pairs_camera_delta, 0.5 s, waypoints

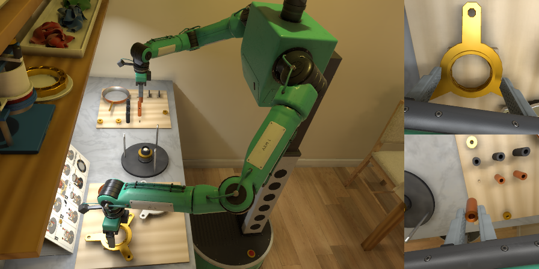R -293 -200 1407, -15 75 65, -15 -66 73, 19. L -299 335 1019, -15 75 65, 2 -65 76, 92. Base. Camera 1015, 14 -75 -65

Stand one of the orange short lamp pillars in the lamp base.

R: position x=+52 y=+85 z=-122 rotation rx=+0.0 ry=+0.1 rz=-0.2 grip=-5 | L: position x=+0 y=+1 z=+0
